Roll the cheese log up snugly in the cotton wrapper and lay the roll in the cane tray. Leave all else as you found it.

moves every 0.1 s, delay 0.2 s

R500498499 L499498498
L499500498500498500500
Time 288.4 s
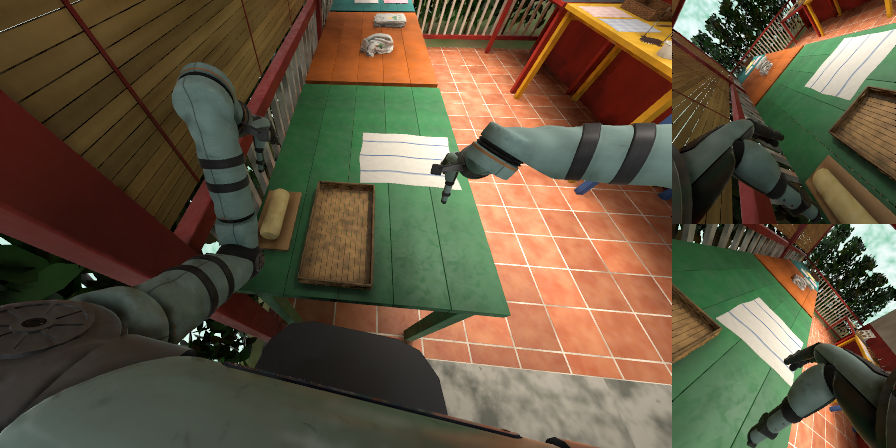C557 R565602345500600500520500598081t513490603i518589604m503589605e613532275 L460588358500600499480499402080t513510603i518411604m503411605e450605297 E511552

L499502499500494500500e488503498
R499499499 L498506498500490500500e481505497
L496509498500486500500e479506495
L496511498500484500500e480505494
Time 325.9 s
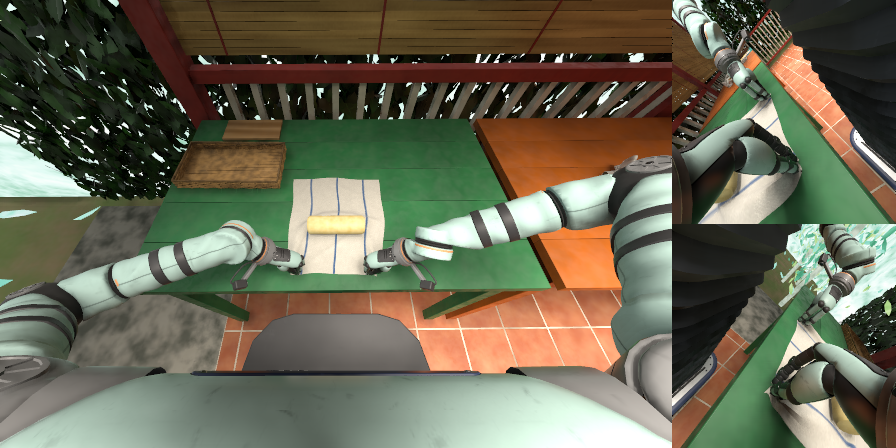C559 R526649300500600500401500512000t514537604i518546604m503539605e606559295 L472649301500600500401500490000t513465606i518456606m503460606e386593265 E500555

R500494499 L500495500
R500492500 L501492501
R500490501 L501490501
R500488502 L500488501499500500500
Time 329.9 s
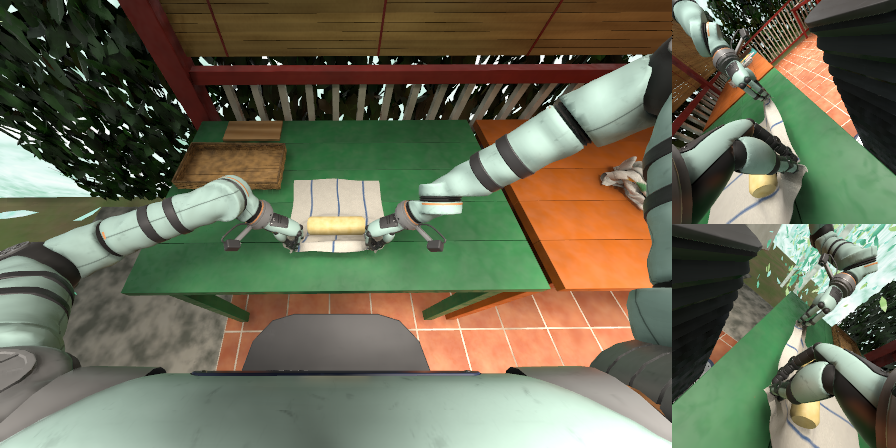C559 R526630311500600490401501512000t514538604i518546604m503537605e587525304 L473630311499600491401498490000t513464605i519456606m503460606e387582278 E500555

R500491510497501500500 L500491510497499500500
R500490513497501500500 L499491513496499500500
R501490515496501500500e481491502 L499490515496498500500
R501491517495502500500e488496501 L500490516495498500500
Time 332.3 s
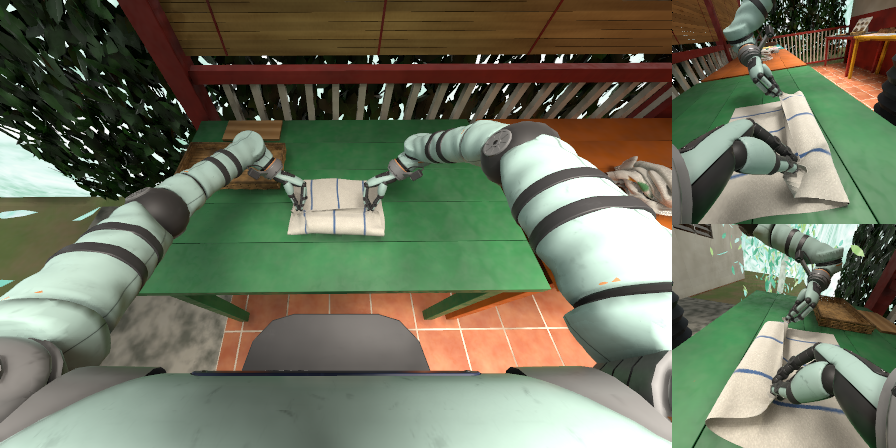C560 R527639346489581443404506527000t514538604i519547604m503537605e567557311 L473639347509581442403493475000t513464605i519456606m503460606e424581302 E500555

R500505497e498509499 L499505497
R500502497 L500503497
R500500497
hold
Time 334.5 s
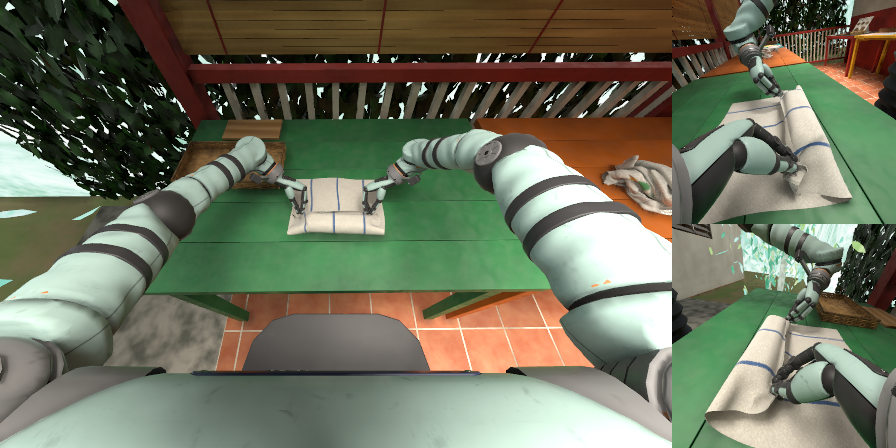C560 R527642345489581442404506527000t514538604i519547604m503537605e566561310 L473642346509581442403492475000t513464605i518456606m503460607e426583302 E500555

R505501502t498478501i500515501m500523501 L496502503500500500500t500518499i500483499m500478500
R505500502t498475501i500515501m501521500 L496500503t500523499i500482499m501482498
R503499503t499483501i500509501m501512499 L497498502t500517499i500488499
R501496504t500494500m500504499 L498495503t500507500i500496500m500497499
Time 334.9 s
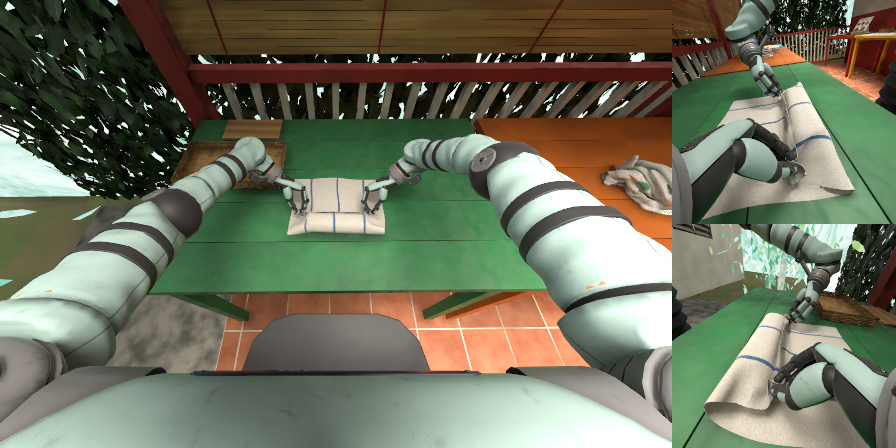C560 R529644346489581442404506527009t514532603i517554604m503552606e565565309 L471644348509581442403493475009t513469605i517448606m503447607e430582303 E500555

R501493503m500501500 L499493503
R501490502502500500500i500499500 L500490502502500501500
R501487501503500500500 L500488500503500501500t500499500m500501500
R501481502505500499500e512474505 L498484500504500501500
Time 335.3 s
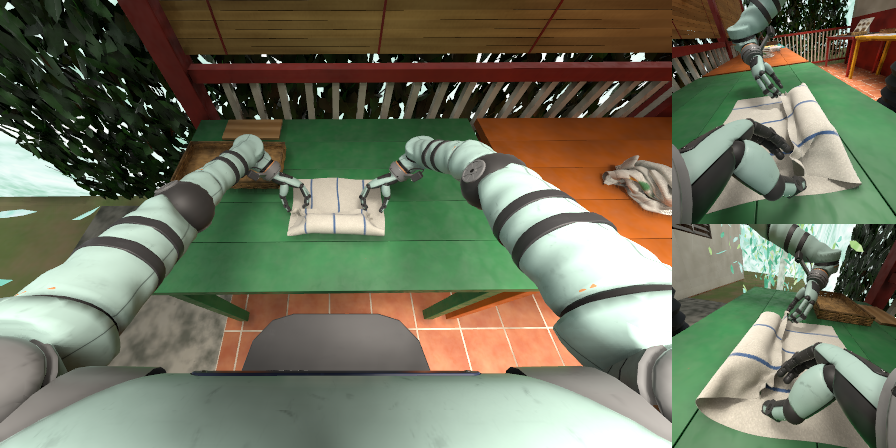C560 R530643349489581442404506527034t513516604i517563605m504562605e564569308 L470643350509581442403493475035t513485604i518437605m503437605e436579305 E500555

R502478502506500499500 L498479501506500501500e477500496
R508480500506500499500 L498477500507500501500
R515484499505500499500 L498477499507500500500
R519486499504500499500 L497478498507500500500
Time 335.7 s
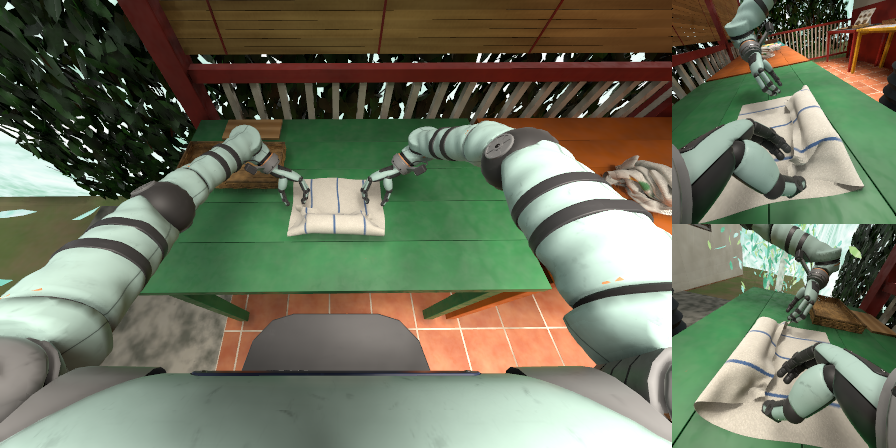C560 R531637351490585448404505528034t513516604i517562605m504563605e569557310 L470637352507585447403492475034t513484604i518437605m503438605e426579303 E500555

R520487498503500500500 L496479498506500501500
R520487498503500500500 L497482497505500501500
R520488498503500499500 L498486497504500500500
R520488498504500499500
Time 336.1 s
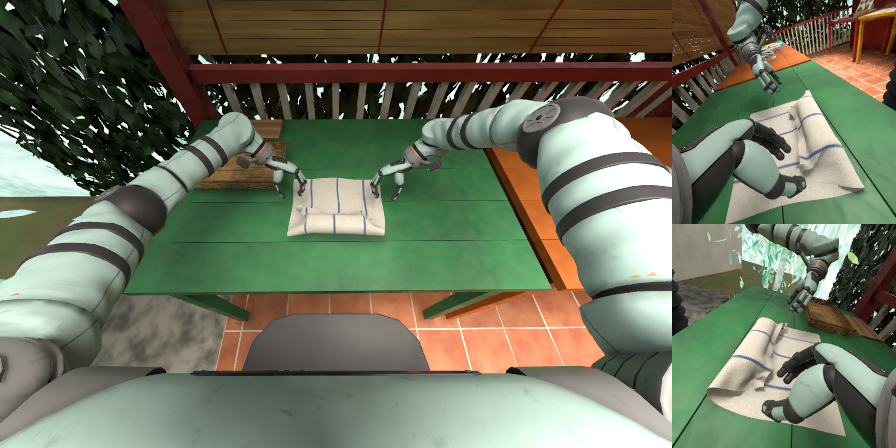C560 R538631351490588453404505528034t513516604i517562605m504563605e575548310 L468628352506590457404494474034t513484604i518437605m503438605e415578301 E500555

R520488497504500499500
R516490497
R511493498501499500500
R506495499 L500498499
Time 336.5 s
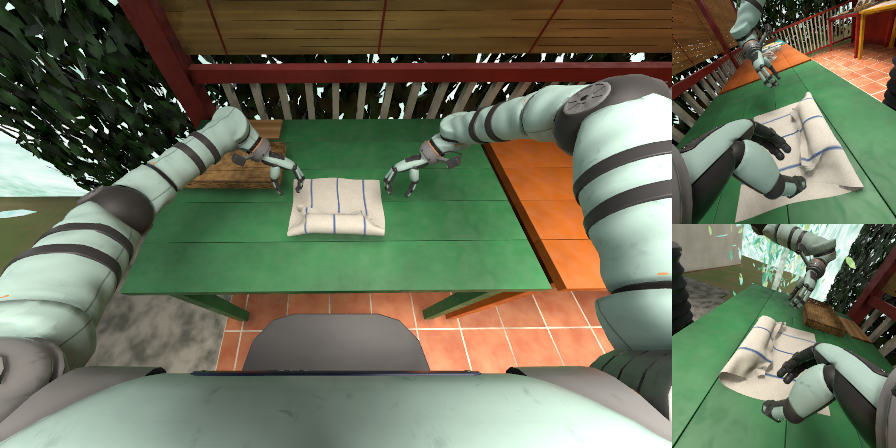C560 R547626351492591459404504529034t513516604i517562605m504563605e582541308 L468625352506591460404495474034t513484604i518437605m503438605e412577300 E500555

hold
hold
hold
Lt504498500i500497500m500499500
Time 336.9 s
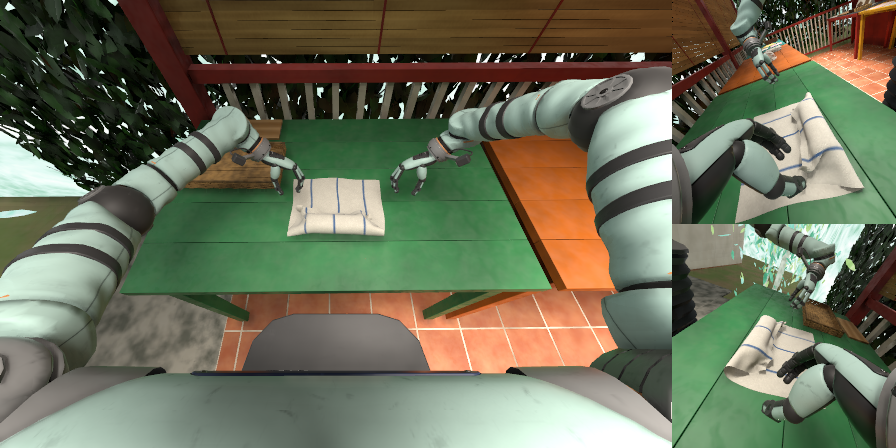C560 R550625351492591459404504528034t513516604i517562605m504563605e584539308 L468625352506591460404495474034t513484604i518437605m503438605e412577300 E500555

Lt524486498i501484499m500489503
Lt541469488i502465494m500468501
Lt539453474i504452481m500450492
Lt517446464m500451482
Lt494455467i502480486m501470484
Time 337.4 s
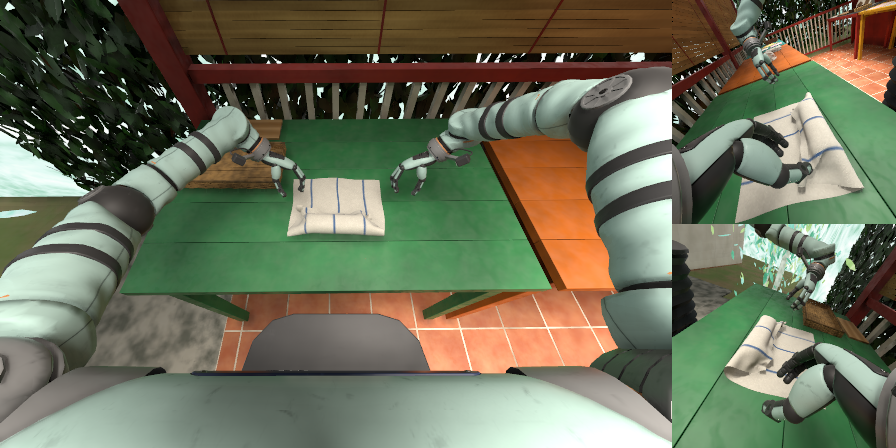C560 R550625351492591459404504528034t513516604i517562605m504563605e584539308 L468625352506591460404495474037t537472603i519420605m503424608e412577300 E500555

Lt486474481i501492493m501487490
Lt490491495i501494494m500493493
Lt494497499m500495494
L501499497501498500500m500496496
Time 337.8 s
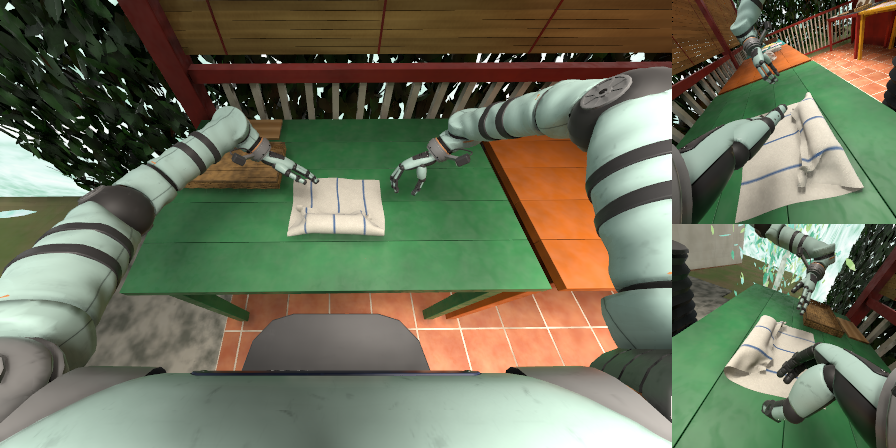C560 R550625351492591459404504528034t513516604i517562605m504563605e584539308 L468625352506591460404495474023t553416563i522383586m504377591e412577300 E500555

L504499494503495501500
R500498498 L507500491506492501500
L510501488509489501500i500500499
L512501485510488500500
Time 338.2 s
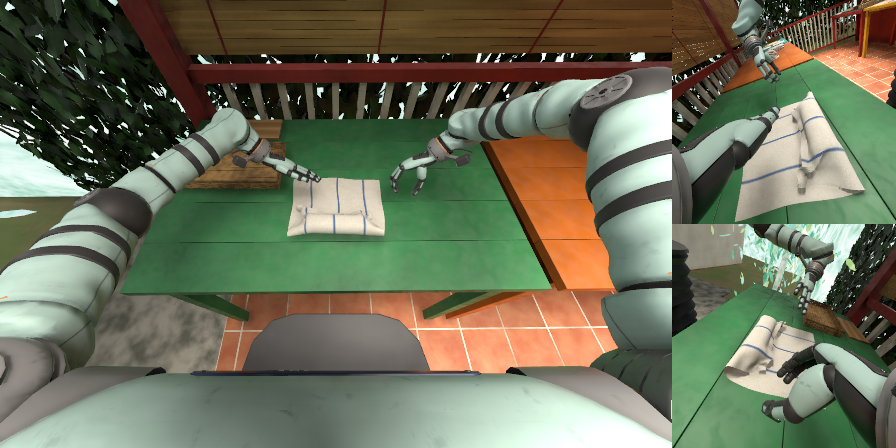C560 R550625351492591459404504528034t513516604i517562605m504563605e584539308 L469625351507592462405495470025t547413562i523380582m504371586e409577299 E500555

L513501484511487500500m500500499
L513501484511487500500
L513502484511487500500m500500499
L513502484510487501500
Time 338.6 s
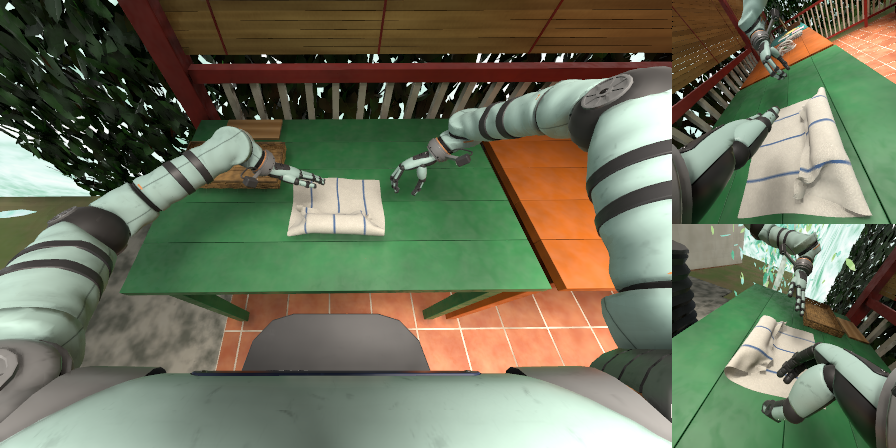C560 R550625351492591459404504528034t513516604i517562605m504563605e584539308 L474626346511597478412499453024t547413562i523380581m504371586e400581291 E500555

L514502484510487501500
L514503484511487501500m500500501
L514503484511487501500
L514504485511487500500
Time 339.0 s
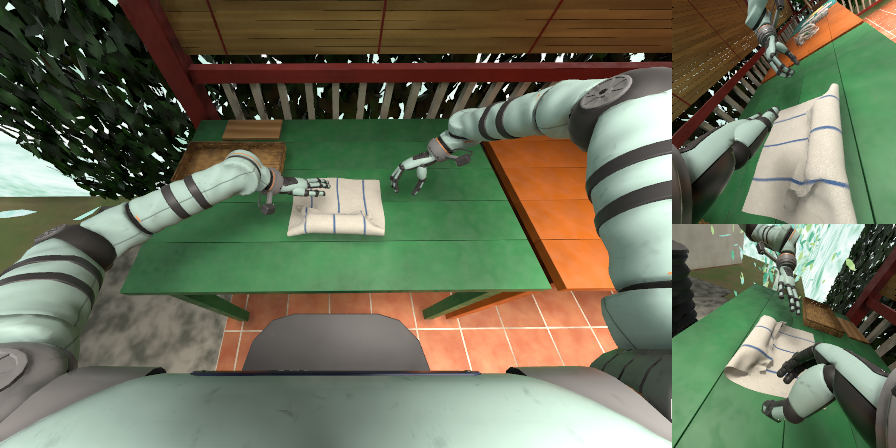C560 R550625351492591459404504528034t513516604i517562605m504563605e584539308 L480628340513599495423507437025t547413562i523380581m504371585e396585285 E500555

L513506487510487499500
L513507488509486499500
L512509488509485498500
L511511488509485498500e522531474
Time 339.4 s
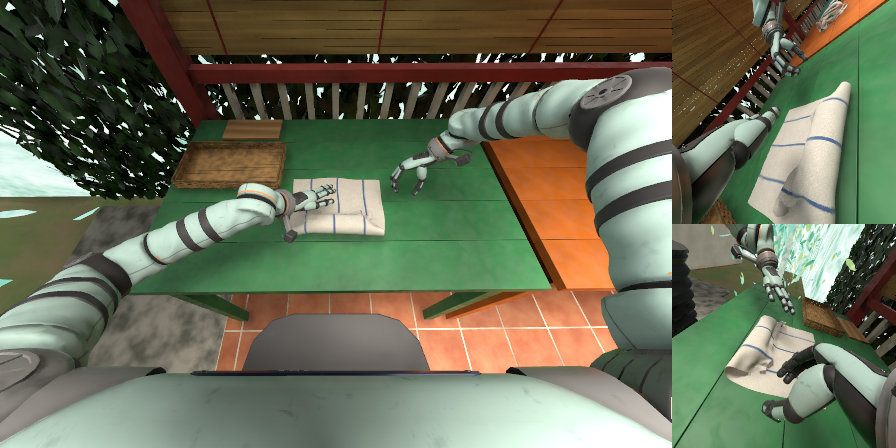C560 R550625351492591459404504528034t513516604i517562605m504563605e584539308 L486630334512598513437518425025t547413562i523380581m504371586e400597277 E500555

L511512489508485498500
L512512489508485497500
L512512488509485498500
L511512488509485498500
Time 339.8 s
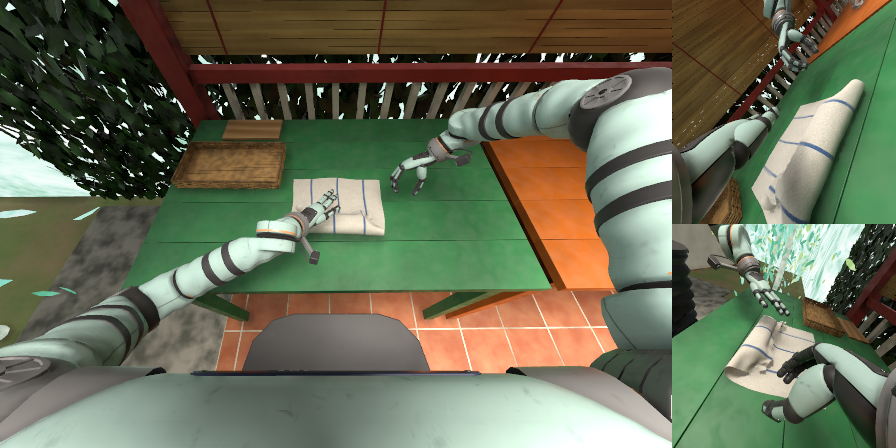C560 R550625351492591459404504528034t513516604i517562605m504563605e584540308 L491635330511595528456530415025t547413562i523380581m504371586e409610266 E500555

L511513488508485498500
L512513488508486498500
L512512489508486498500
L511510490508487498500
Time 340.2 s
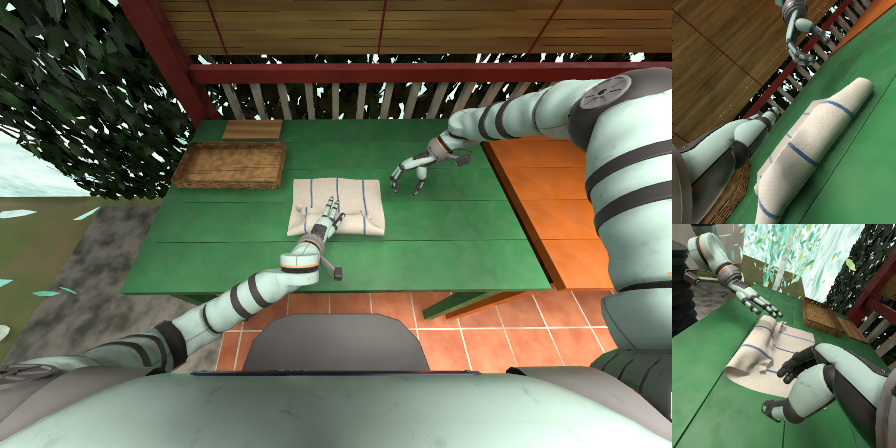C560 R550625351492591459404504528034t513516604i517562605m504563605e584540308 L496640326508591541478542412025t547413562i523380581m504371586e422620252 E500555

L508507492506490498500
L505504494504494499500
hold
hold
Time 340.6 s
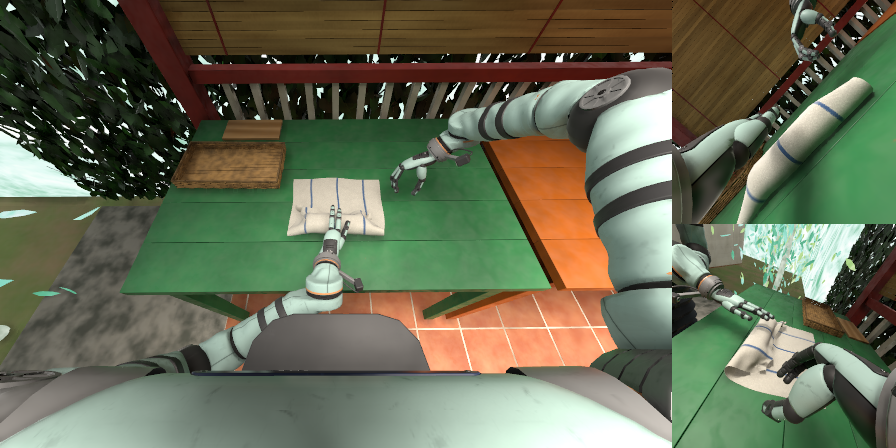C560 R550625351492591459404504528034t513516604i517562605m504563605e583540308 L500645322502586551496551414025t547413562i523380581m504371586e433624243 E500555

hold
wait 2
L499499499
L498499499
hold
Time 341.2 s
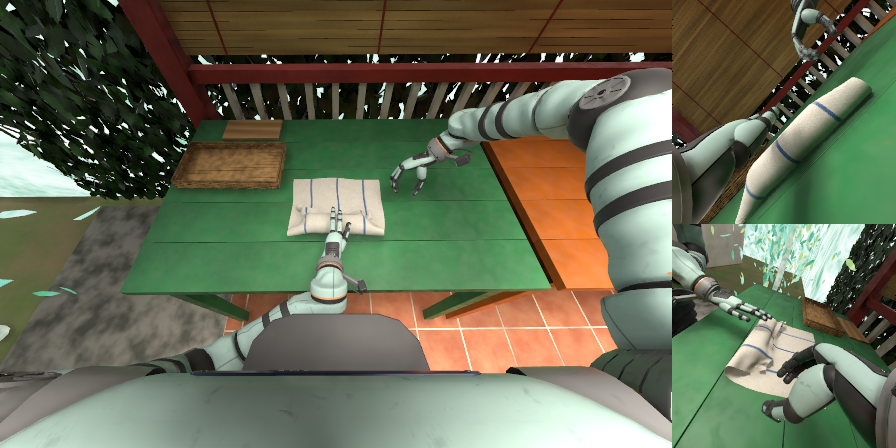C560 R550625351492591459404504528034t513516604i517562605m504563605e583540308 L501645322501585553498553415025t547413562i523380581m504371586e434624242 E500555

hold
hold
L498500499
L497502500
L495505500e496499504
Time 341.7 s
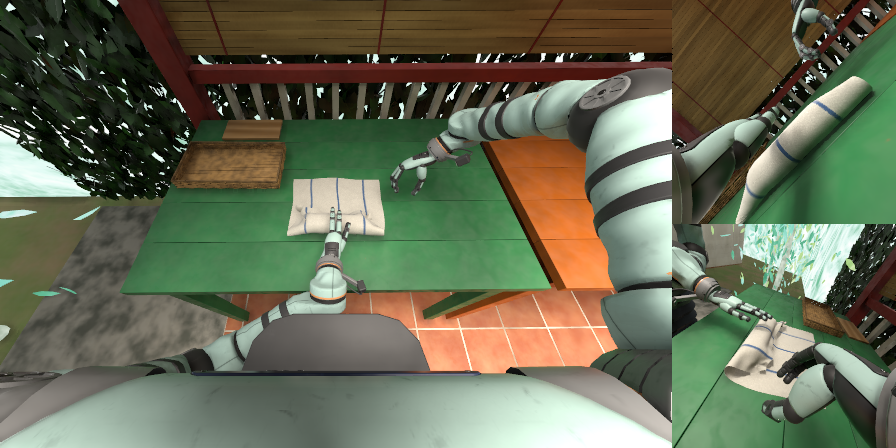C560 R550625351492591459404504528034t513516604i517562605m504563605e583540308 L500645322501585553498553415025t547413562i523380581m504371586e434624242 E500555

L494507500e494499503
L493507500e495499502
L493507500e495500501
L495505500e496500501
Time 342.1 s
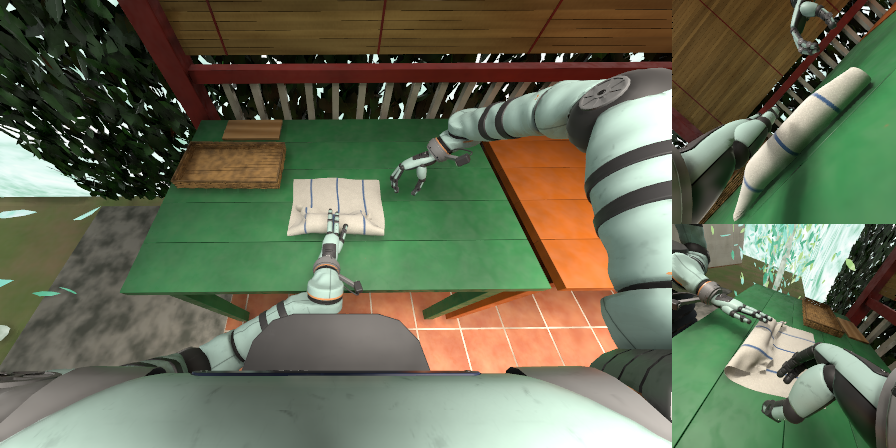C560 R550625351492591459404504528034t513516604i517562605m504563605e583540308 L498648322501585553498553415025t547413562i523380581m504371586e432624242 E500555

L496504500e498500501
L498504499e499499501
L499506499e500499501
L499503500e501500502
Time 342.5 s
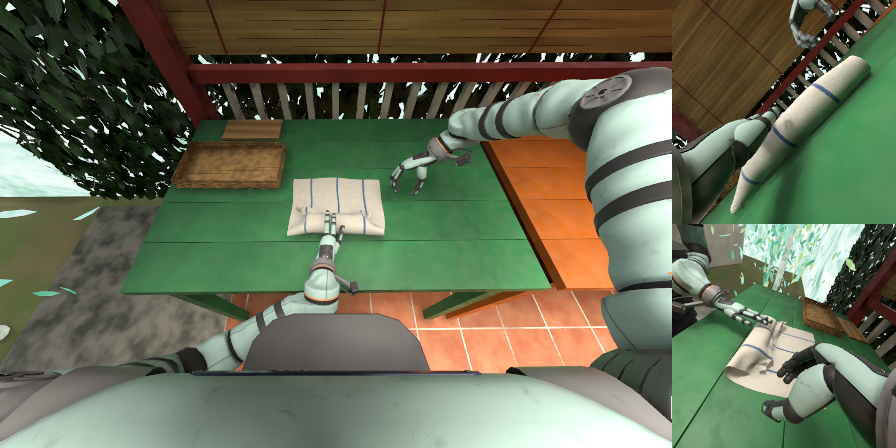C560 R550625351492591459404504528034t513516604i517562605m504563605e584540308 L496651323501585553498553415025t547413562i523380581m504371586e430624242 E500555

L500500502e501500503
L500499505e502500505
L499498507e502499507
L499498508e502499508
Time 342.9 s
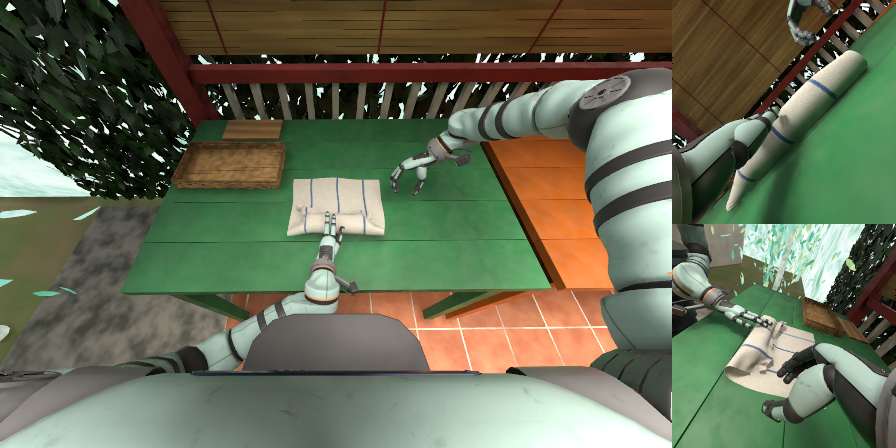C560 R550625351492591459404504528034t513516604i517562605m504563605e583540308 L496653323501585553498553415025t547413562i523380581m504371586e430624243 E500555

L499499509e502499509
L500499511e503499510
L500499513e503498512
L500499513e503498512
